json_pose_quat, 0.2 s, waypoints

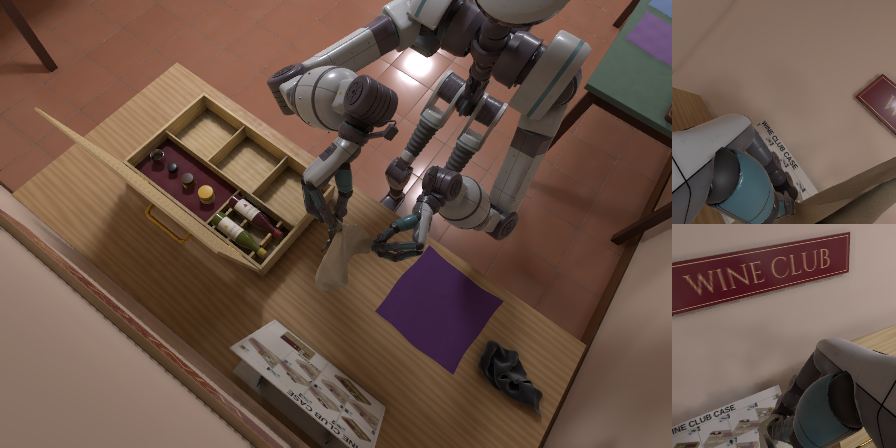R 814 -10 1354, 37 52 -77, 81 -58 0, 0, tips 21 50 153, 30 64 155, 6 61 152. L 732 86 1176, 80 -58 -18, -59 -81 0, 0, tips 20 -51 153, 30 -62 155, 4 -57 152. Base. Camera 1156 166 2197, -36 -18 -91, -59 80 8
{"right": {"position": [0.814, -0.010, 1.354], "rotation": [0.158, -0.836, -0.428, -0.304], "gripper": 0.000, "thumb": [0.021, 0.050, 0.153], "index": [0.030, 0.064, 0.155], "middle": [0.006, 0.061, 0.152]}, "left": {"position": [0.732, 0.086, 1.176], "rotation": [0.198, 0.730, -0.236, 0.610], "gripper": 0.000, "thumb": [0.020, -0.051, 0.153], "index": [0.030, -0.062, 0.155], "middle": [0.004, -0.057, 0.152]}, "base": [0.000, 0.000, 0.000]}

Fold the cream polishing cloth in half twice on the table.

{"right": {"position": [0.797, -0.026, 1.334], "rotation": [0.150, -0.823, -0.479, -0.267], "thumb": [0.026, 0.087, 0.135], "index": [0.028, 0.036, 0.142], "middle": [0.007, 0.053, 0.147]}, "left": {"position": [0.728, 0.095, 1.183], "rotation": [0.206, 0.749, -0.316, 0.545], "thumb": [0.026, -0.088, 0.135], "index": [0.028, -0.035, 0.142], "middle": [0.007, -0.049, 0.148]}}
